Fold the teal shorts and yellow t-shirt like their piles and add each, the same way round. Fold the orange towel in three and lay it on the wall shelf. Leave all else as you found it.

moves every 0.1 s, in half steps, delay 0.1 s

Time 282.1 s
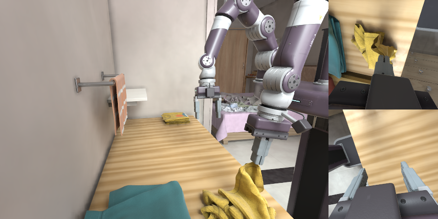C516 R542561430501597478400500494080e575446454 L561569362480598497598520505002e602451370

R493506517487506500500 L480444508498494514500
R493506517487506500500 L480444508500496513500
R492504515487504500500 L481446507500496513500
R491504514487504500500 L480446506501494515500e528466506
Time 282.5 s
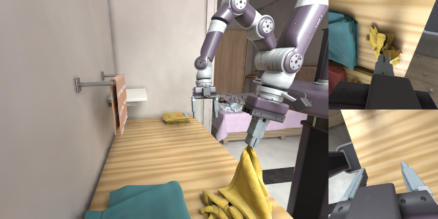C516 R540561433500594466400500498080e573447460 L556555364468595495594533509002e611444373

R494506514488506499500e494510523 L479444507501494515500
R492506515488506499500e498512526 L479444507498494514500e525466509
R492504515487506500500 L480446508498496514500e523468509
R493504508485506501500 L478444514500498518500e523468506
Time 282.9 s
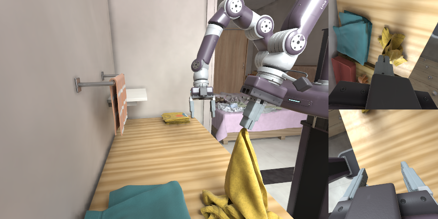C516 R538562436499591459400500502080e572449465 L552543365459591494590542513002e617436375

R496508502483506502500 L475446517501502520500e524472508
R497506499483506502500 L474446520501504520500
R496506500483506502500 L474446520501504520500
R495504498483506502500 L474444520502504521500
